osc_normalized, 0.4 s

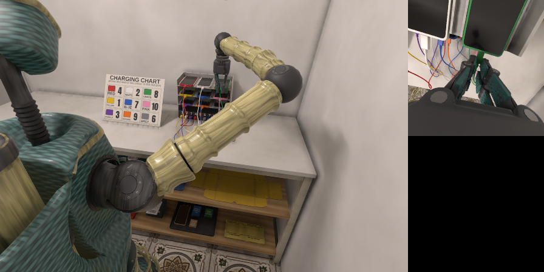R 787 -376 988, 1 0 -100, -3 -100 0, 11. Base. Camera -321 -456 1392, 83 12 -54, 16 -99 3

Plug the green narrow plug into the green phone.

[0.002, -0.006, -0.003, 0.002, -0.016, 0.011, 0.53, 0.000, 0.000, 0.000]
